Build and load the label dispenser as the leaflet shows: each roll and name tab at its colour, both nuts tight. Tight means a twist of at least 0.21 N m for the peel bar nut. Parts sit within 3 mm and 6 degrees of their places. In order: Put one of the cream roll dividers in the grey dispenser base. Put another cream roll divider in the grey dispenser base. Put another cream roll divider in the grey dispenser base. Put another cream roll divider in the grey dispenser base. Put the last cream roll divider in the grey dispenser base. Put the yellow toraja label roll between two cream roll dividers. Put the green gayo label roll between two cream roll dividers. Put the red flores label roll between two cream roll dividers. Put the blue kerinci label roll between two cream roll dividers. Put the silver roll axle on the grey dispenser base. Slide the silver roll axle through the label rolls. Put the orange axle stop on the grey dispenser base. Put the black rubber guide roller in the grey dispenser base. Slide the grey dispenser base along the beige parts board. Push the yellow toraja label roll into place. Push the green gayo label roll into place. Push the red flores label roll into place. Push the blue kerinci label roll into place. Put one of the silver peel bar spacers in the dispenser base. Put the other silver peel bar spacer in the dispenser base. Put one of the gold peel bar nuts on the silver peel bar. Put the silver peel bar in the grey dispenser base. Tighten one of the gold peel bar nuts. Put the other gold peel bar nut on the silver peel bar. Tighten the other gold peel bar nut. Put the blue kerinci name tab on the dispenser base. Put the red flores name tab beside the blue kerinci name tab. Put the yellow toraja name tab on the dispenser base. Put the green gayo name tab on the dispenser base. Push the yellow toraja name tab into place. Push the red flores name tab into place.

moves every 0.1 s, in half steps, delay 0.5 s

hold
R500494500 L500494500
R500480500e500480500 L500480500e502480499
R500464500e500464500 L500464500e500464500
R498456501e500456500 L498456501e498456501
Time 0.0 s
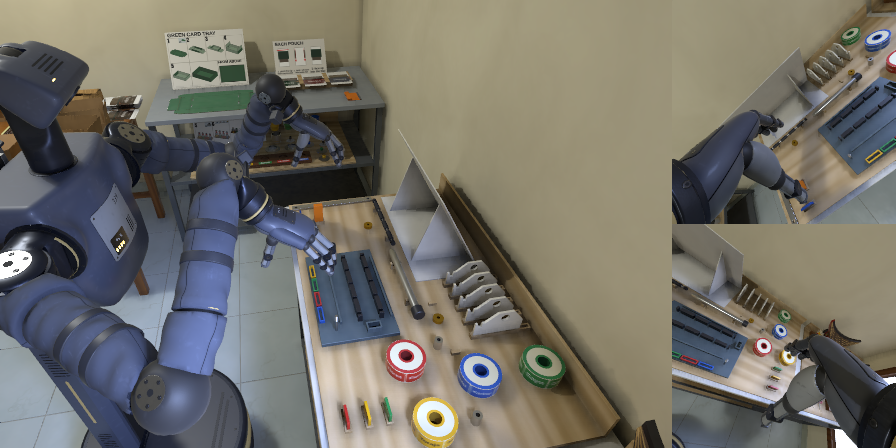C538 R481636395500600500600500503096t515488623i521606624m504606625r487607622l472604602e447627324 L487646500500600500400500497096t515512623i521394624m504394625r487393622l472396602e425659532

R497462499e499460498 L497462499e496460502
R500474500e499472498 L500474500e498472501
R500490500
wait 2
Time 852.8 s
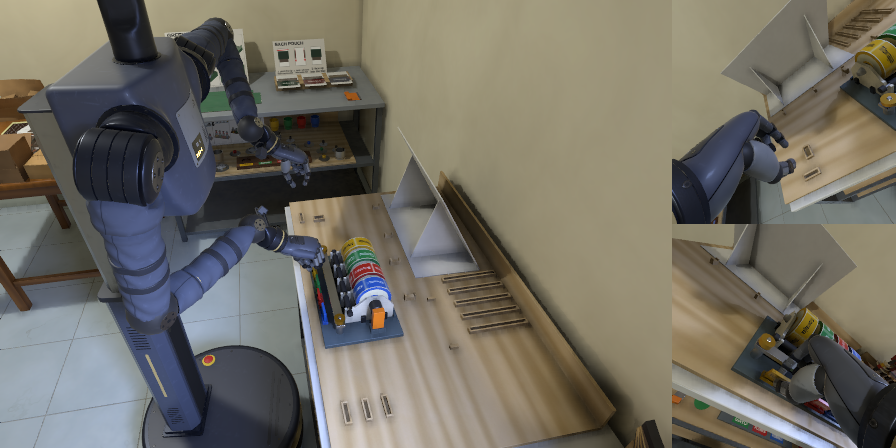C538 R483708466522598504596478516000t515537624i516556626m506544574r490540566l479539560e409663390 L471680529509600502402509482010t515470624i515436626m506456575r491460566l478461560e414586582

R499500498t500506499m500500497r500500497l500500498
Rm500500497r500500497l500500498
R501502497m500500497l500501498
hold
Rm500500498r500501498l500501499
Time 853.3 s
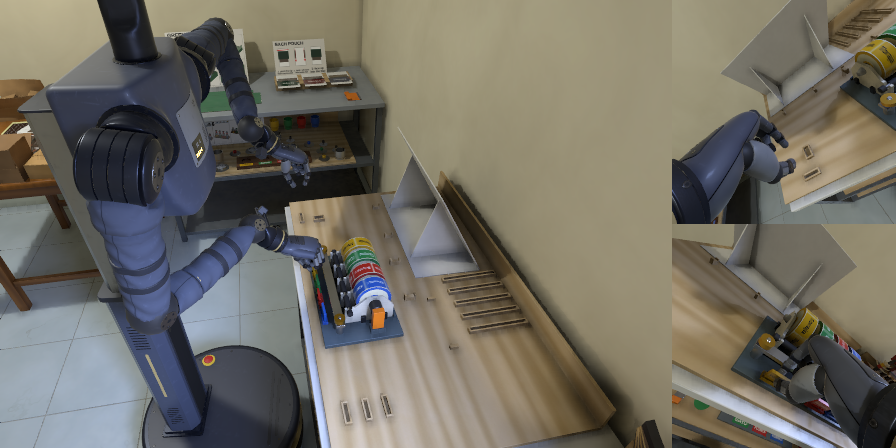C538 R483708466522598504596478516000t515537624i516554625m506544572r490540564l479539557e409663390 L471680529509600502402509482010t515470624i515436626m506456575r491460566l478461560e414586582

R501500497
hold
hold
R502502499
hold
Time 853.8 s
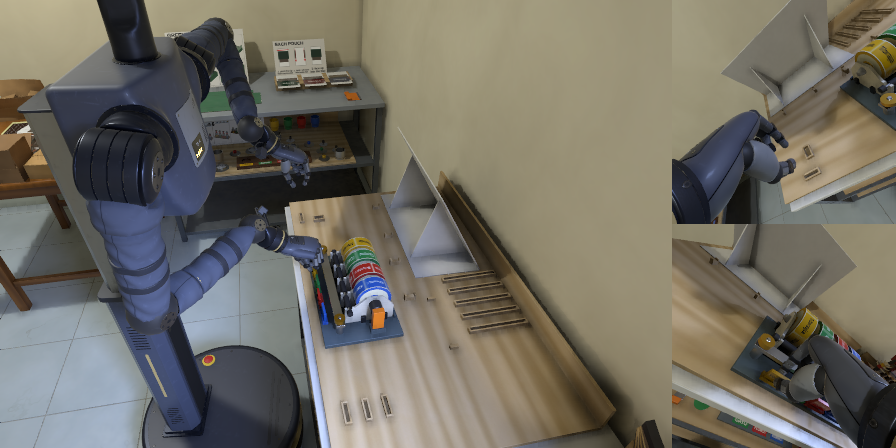C538 R483708466522598504596478517000t515538624i516555626m506544567r490541560l479540554e409663390 L471680529509600502402509482010t515470624i515436626m506456575r491460566l478461560e414586582

hold
hold
R502500499
hold
R503500501
hold
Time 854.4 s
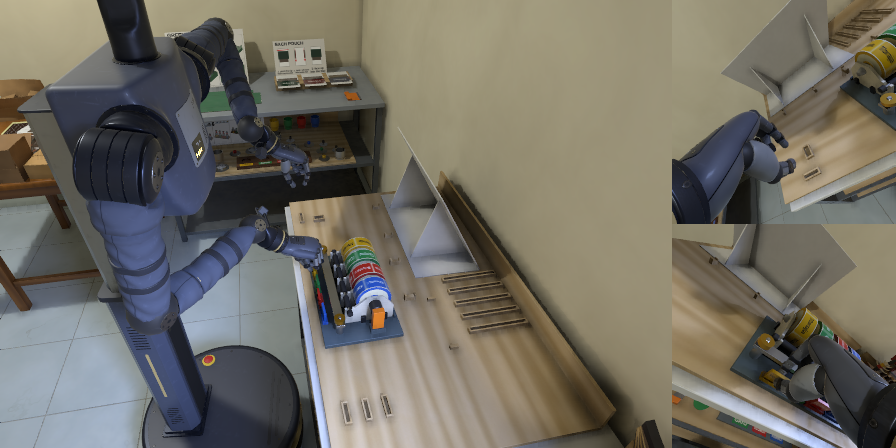C538 R483708466522598504596478516000t515538624i516554626m506544567r490541559l479540554e409663390 L471680529509600502402509482010t515470624i515436626m506456575r491460566l478461560e414586582

hold
hold
R502502499
R504500498
hold
hold
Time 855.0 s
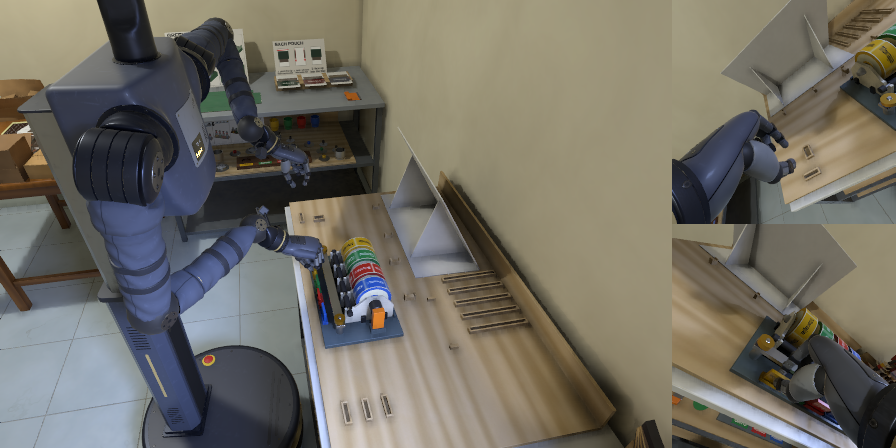C538 R484708466522598503596478516000t515538624i516555626m506544567r490541559l479540554e409663390 L471680529509600502402509482010t515470624i515436626m506456575r491460566l478461560e414586582

hold
hold
hold
Rt500503499i500496499
Rt499500500i500499500
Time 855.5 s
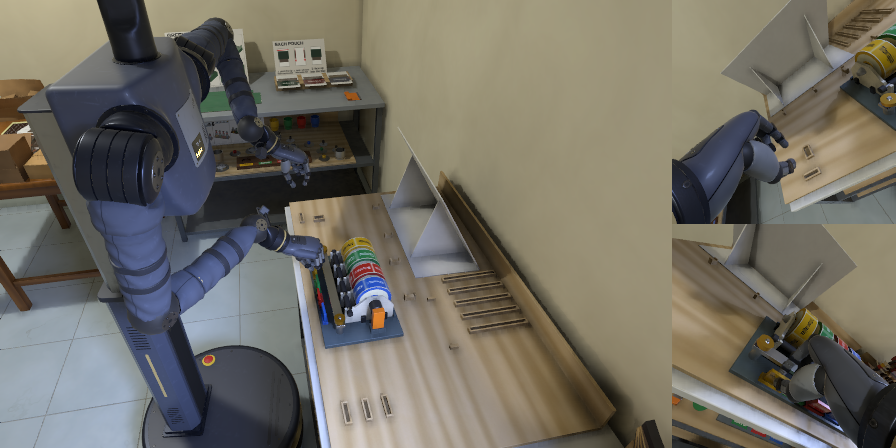C538 R484708466522598504596478516000t515538624i516555626m506544567r490541559l479540554e410663390 L471680529509600502402509482010t515470624i515436626m506456575r491460566l478461560e414586582

Rt500498500i500501500
Rt500497500i500503500
Rt500497500i499504500
hold
Rt501500500i499503500m500500502r500500502l500500502
Rt500501500i499503499m499499503r500500503l501499503
Rm499499503
hold
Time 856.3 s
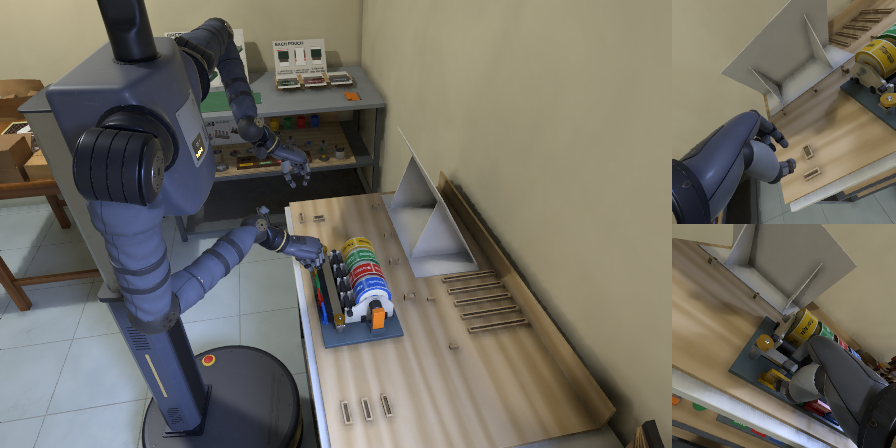C538 R484708466522598503596478516000t515535624i516556626m506544567r490541559l479540554e410663390 L471680529509600502402509482010t515470624i515436626m506456575r491460566l478461560e414586582

Ri499504501
Ri498504501
Ri498504501
Ri498504501
R501500502
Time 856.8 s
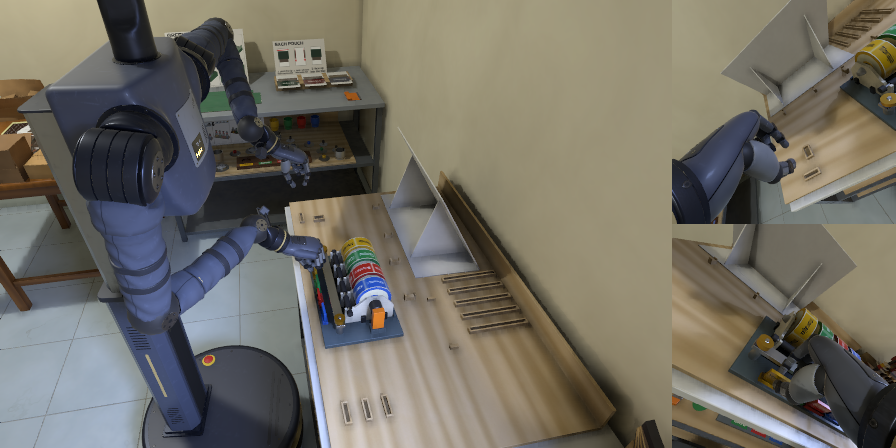C538 R484708466522598504596478516001t515535624i516558625m507544571r491541562l478540557e410663390 L471680529509600502402509482009t515470624i516436626m506456575r491460566l478461560e414586582

R501498502i498505501
hold
R503498501
hold
Ri497505501
hold
Ri497505500
R503498501
R503496501
R502494499i497506501
R502492499
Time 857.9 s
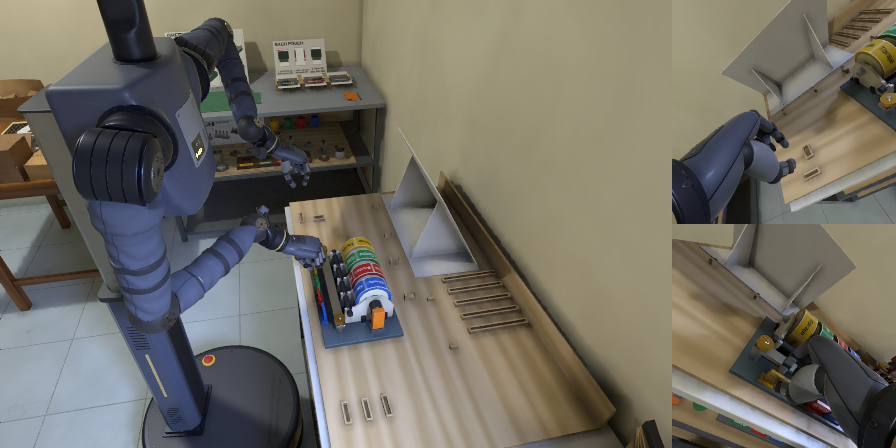C538 R484708466522598504596478517002t515535624i516559626m507544571r491541562l478539557e410663390 L471680529509600502402509482009t515470624i516436626m506456575r491460566l478461560e414586582

R501488497
R501486497i497506501
R499484498
R500484500i498502500
R500488500i500496500m500500501r500500502l500500501
R500492500i501495499m500500502l500500502
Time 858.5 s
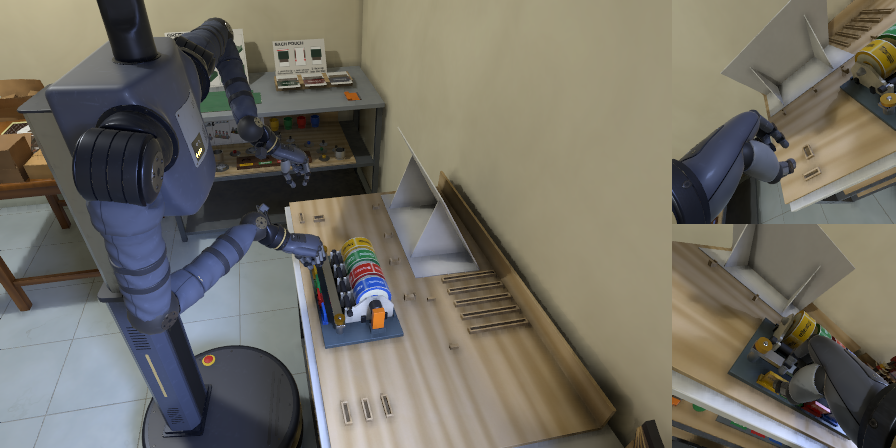C538 R484706467522598504596478517002t515535624i516560625m507544571r491541562l478539557e409663390 L471680529509600502402509482009t515470624i516436626m506456575r491460566l478461560e414586582

Ri501495499
Rm500500502r500500502
hold
hold
R500500494t500498500i500502500m500500501
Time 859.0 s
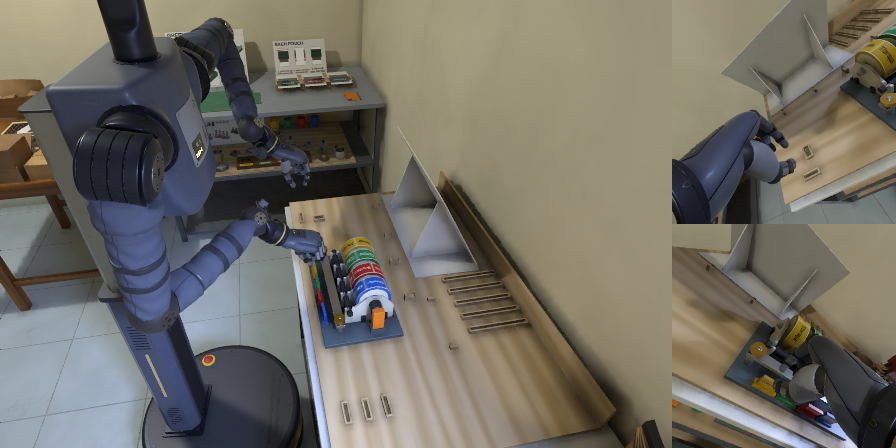C538 R484702466522598504596478517003t515535624i515563626m506544571r490541563l479539558e409663390 L471680529509600502402509482010t515470624i515436626m506456575r491460566l478461560e414586582

R501500487
R502500480t500498500
R502500473
R503500464
R505500455e501500454
R505498448
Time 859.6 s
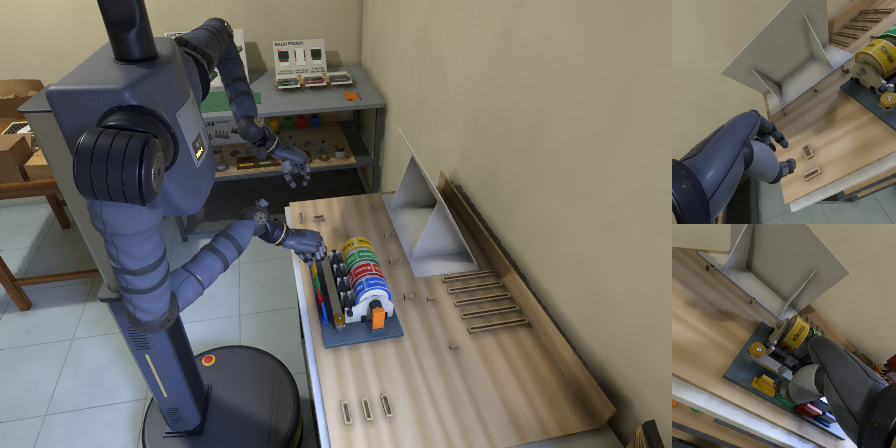C538 R484702466522598504596478516003t515534624i516560625m506543574r491541566l479539559e409663390 L471680529509600502402509482010t515470624i515436626m506456575r491460566l478461560e414586582

R504498446
R506500452
R510502457
R510504461
R505506465
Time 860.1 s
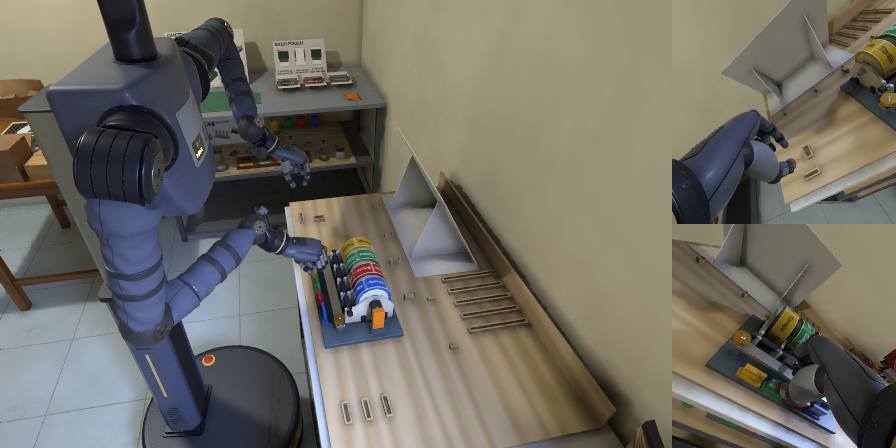C538 R485702456522598504596478517005t515533624i516561625m506544574r491541566l479539559e408663383 L471680529509600502402509482010t515470624i515436626m506456575r491460566l478461560e414586582

R503506475
R499506483
R499504492
hold
hold
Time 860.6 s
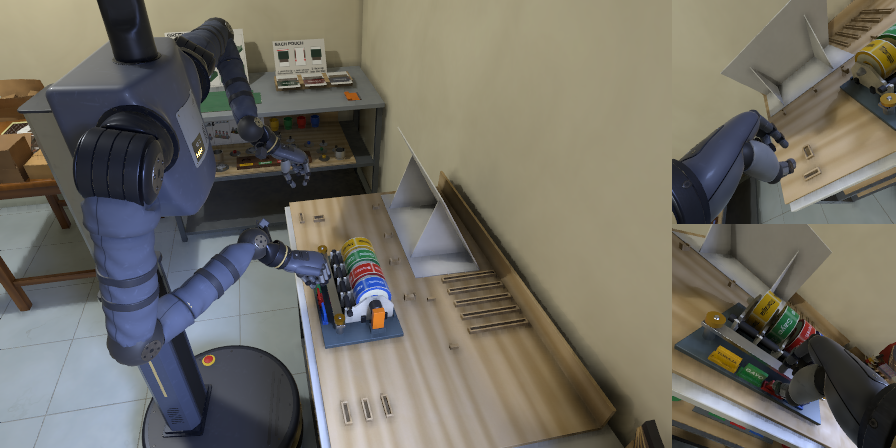C538 R487703444522598504596478517005t515533624i516561625m506544574r491541566l479539559e408662372 L471680529509600502402509482010t515470624i515436626m506456575r491460566l478461560e414586582

R501502497
R500506496
R500510494
R500512496
R501510497
R500510500
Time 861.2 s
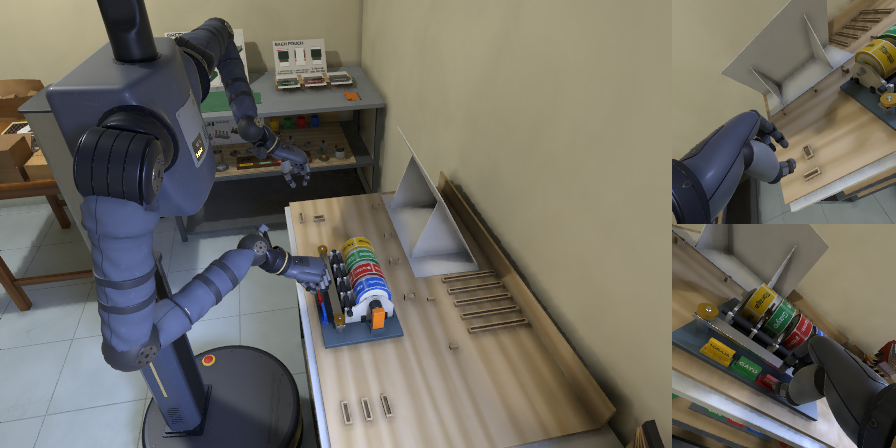C538 R487704441522598504596478516005t515533624i516561625m506544574r491541566l479539559e407661368 L471680529509600502402509482010t515470624i515436626m506456575r491460566l478461560e414586582

R500510500e504500494
R500510500
R502508499
hold
R502502499
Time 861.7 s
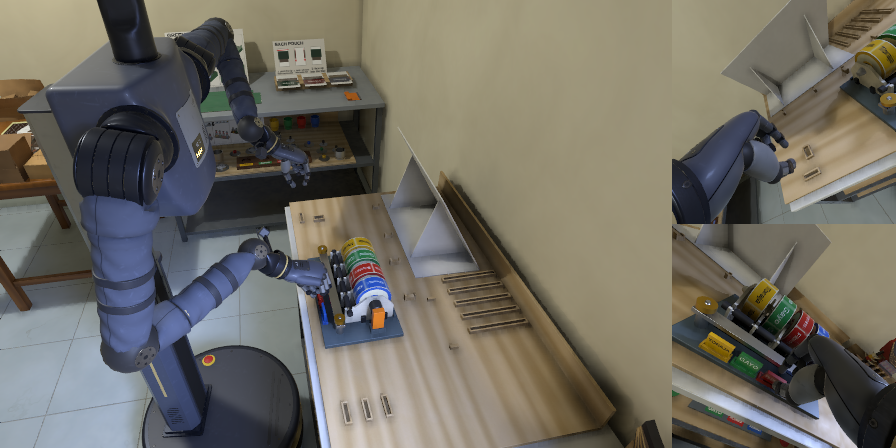C538 R488706440522598504596478517005t515533624i516561625m506544574r491541566l479539559e407661368 L471680529509600502402509482010t515470624i515436626m506456575r491460566l478461560e414586582

hold
hold
hold
Rt500506500i500495500
hold
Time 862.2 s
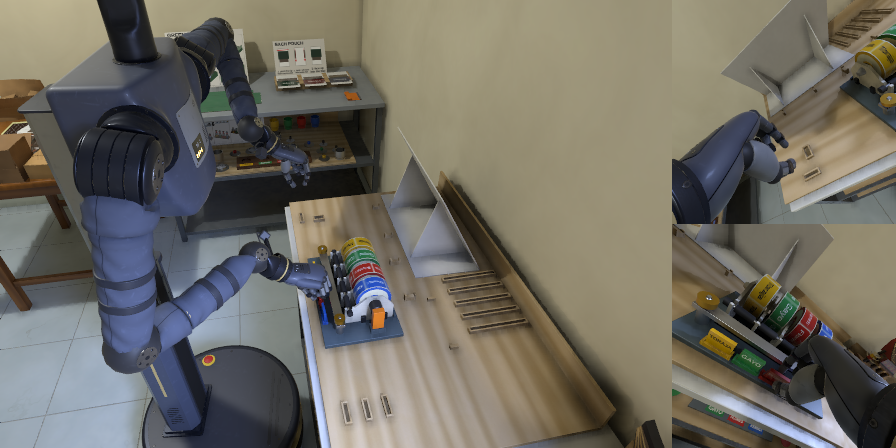C538 R488708440522598504596478517005t515533624i516561625m506544574r491541566l479539559e408661367 L471680529509600502402509482010t515470624i515436626m506456575r491460566l478461560e414586582

Rt500506500i500495500
Rt500505500i501495500
Rt500501499i500498499
Rt501505498i501494498m500500498r500500499l500500499
Rt501506498m500500497r499500497l500500497
Ri501494498m500500497
Rm500500497r500500497
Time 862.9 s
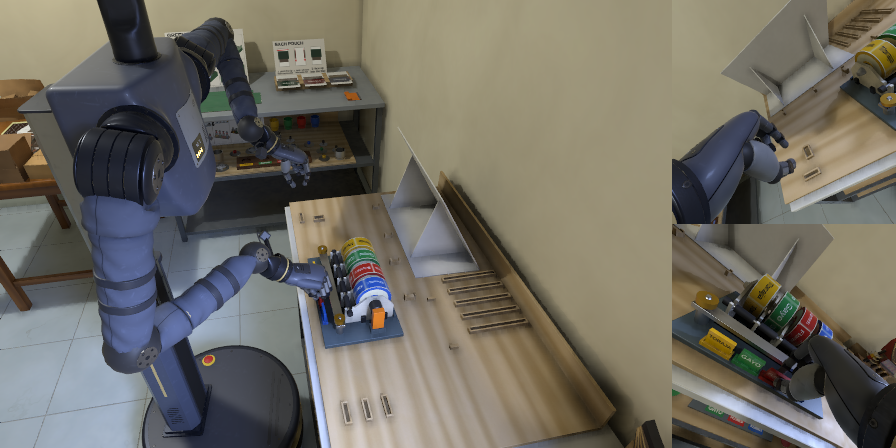C538 R488708440522598504596478516000t515538625i516557626m506544574r491541566l479539559e408661367 L471680529509600502402509482010t515470624i515436626m506456575r491460566l478461560e414586582

Rm500500497r500500497l501501498
Rm500500497l501501498
hold
R501500502m500500497r500501498l500500499
hold
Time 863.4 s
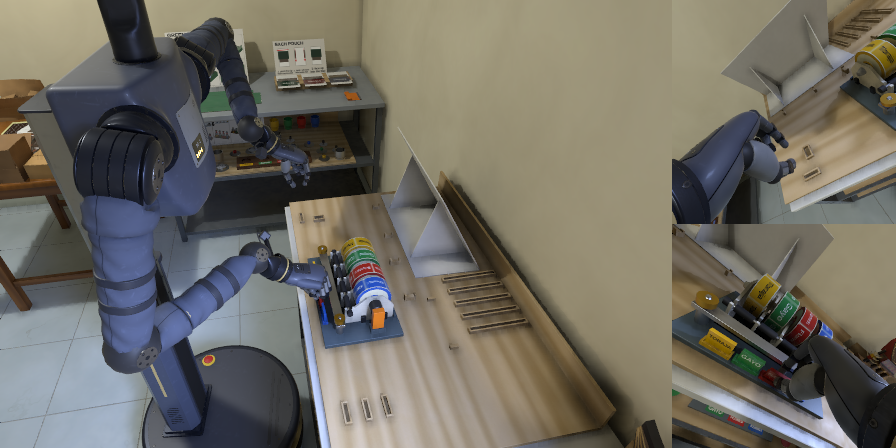C538 R488708440522598504596478516000t515538624i516556625m506544571r490541563l478540556e408661367 L471680529509600502402509482010t515470624i515436626m506456575r491460566l478461560e414586582

R503502501
hold
R503502501
hold
hold
hold
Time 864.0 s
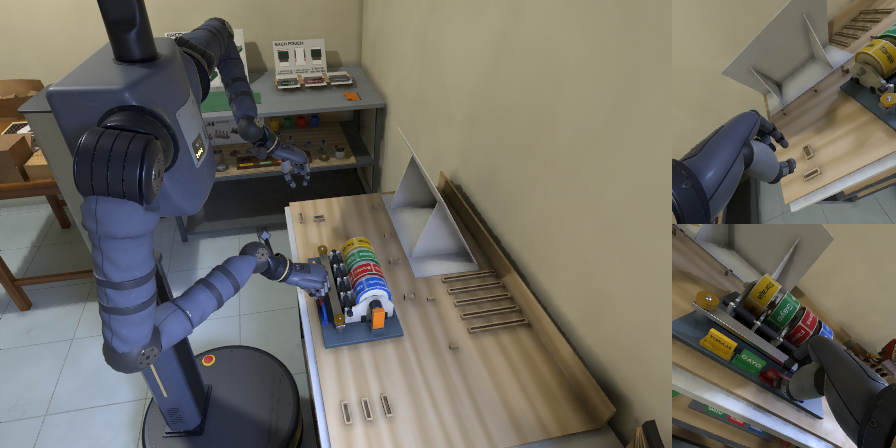C538 R488708440522598504596478516000t515538625i516555625m506544567r490541559l478540554e408661368 L471680529509600502402509482010t515470624i515436626m506456575r491460566l478461560e414586582

hold
hold
hold
hold
R503500501
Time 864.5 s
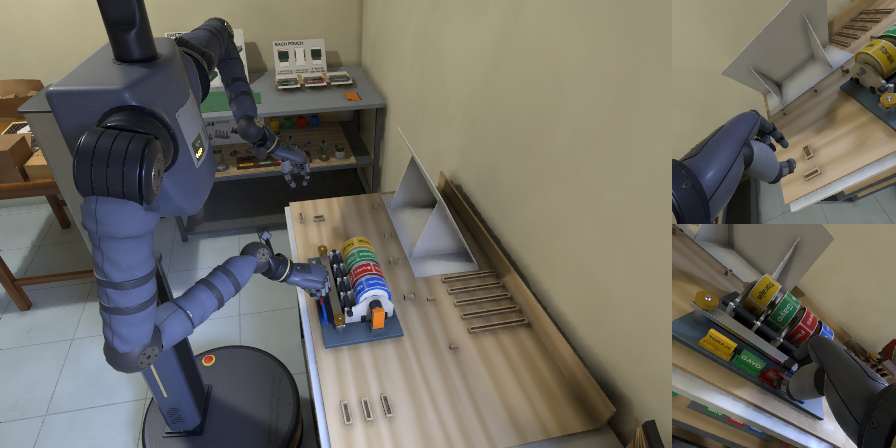C538 R488709440522598504596478516000t515538625i516555625m506544566r490542559l478540554e408661368 L471680529509600502402509482010t515470624i515436626m506456575r491460566l478461560e414586582

hold
R502500499
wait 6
Rt500503499i500497499
Rt499500500i500499500
Rt500498500i500502500
Rt500497500i500503500
hold
hold
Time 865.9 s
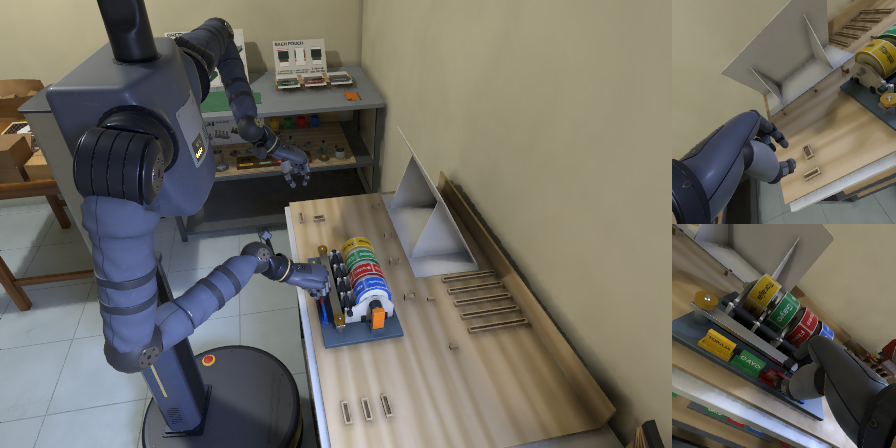C538 R489708440522598504596478516000t515538625i516556626m506544566r490542559l478540554e409661368 L471680529509600502402509482010t515470624i515436626m506456575r491460566l478461560e414586582

Rt500499500m500500502r500500502l500500501
Rt500499500
hold
Ri498501500
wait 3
R499498498
hold
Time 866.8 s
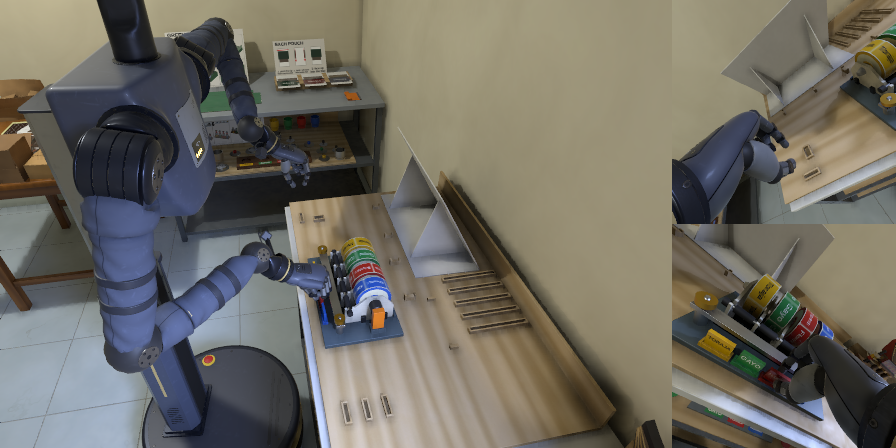C538 R489709440522598504596478516002t515534625i516558625m507544568r490541561l477540555e409661368 L471680529509600502402509482009t515470624i516436626m506456575r491460566l478461560e414586582

R500496500m499499501r500499501l501499501
R500494500m499499503r500499502l501499502
R500492500i500500499m499500502r500499503l501499503
R500490500i500500499m500500502
R498486501i500500501m500500502r500500502
R498484501i500501501m500500502r500500502l500500502
R500482500m500500502
R502482499
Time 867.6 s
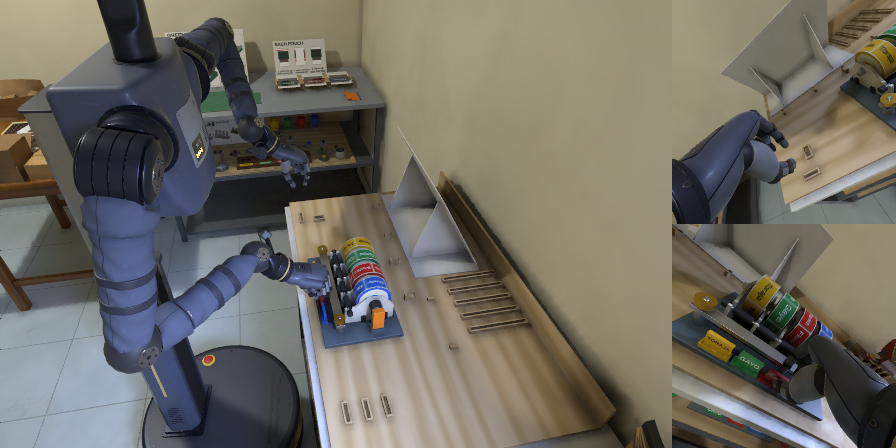C538 R489708440522598504596478516002t515534625i516559626m506543570r490541562l478539556e409661368 L471680529509600502402509482010t515470624i515436626m506456575r491460566l478461560e414586582

R502486499m500500501
R502492499
hold
hold
hold
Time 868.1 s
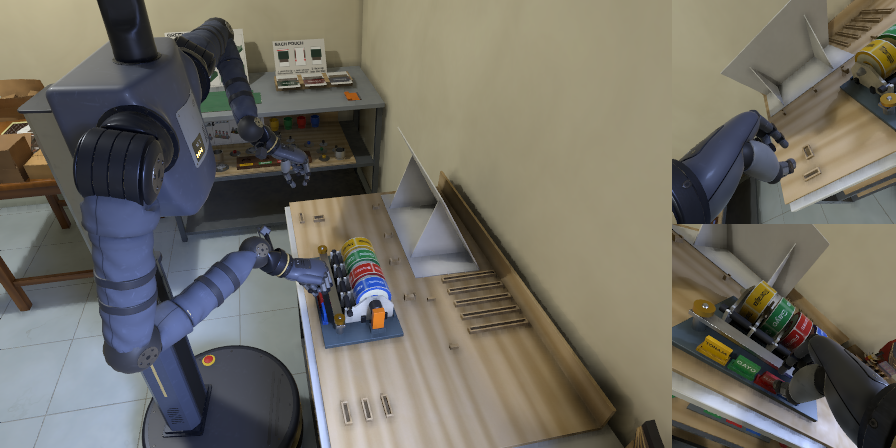C538 R488704440522598504596478516002t515534625i516559626m506543573r490540566l479539559e408661367 L471680529509600502402509482010t515470624i515436626m506456575r491460566l478461560e414586582

R499492498t500492500i499507500
R498484496t500489500i499510500
R497478493
R497472486
R496472474
R497474462e500488459
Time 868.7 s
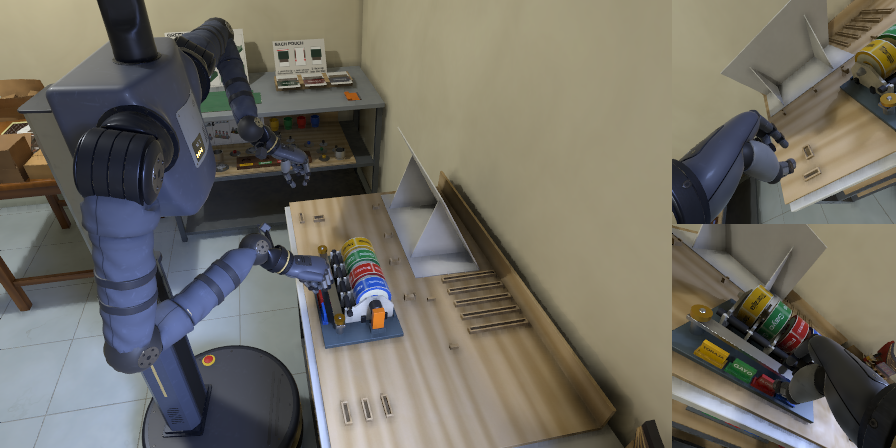C538 R489702440522598504596478517002t515534625i516560626m506543574r490540566l479539560e409661367 L471680529509600502402509482010t515470624i515436626m506456575r491460566l478461560e414586582

R498478453
R502482447
R503488443
R504492442
R503494445
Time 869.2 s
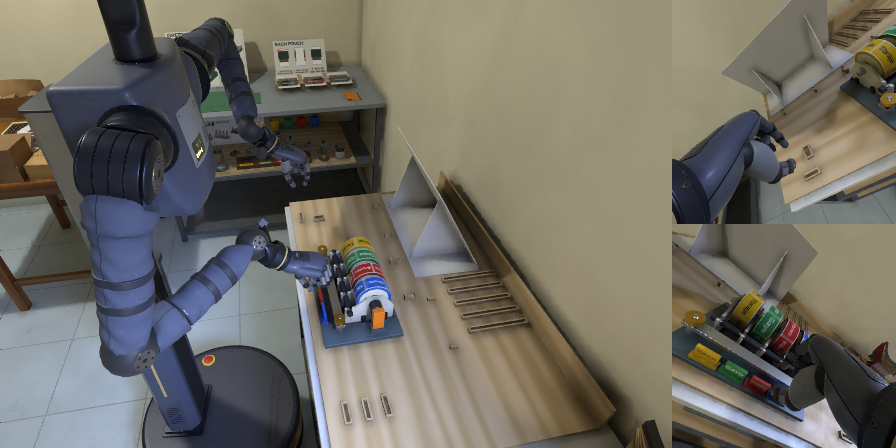C538 R488696437522598504596478516017t515524625i515569626m506543574r490540566l479539560e408660365 L471680529509600502402509482010t515470624i515436626m506456575r491460566l478461560e414586582

R504494451
R502494462e503478460
R500498474
R499500487
hold
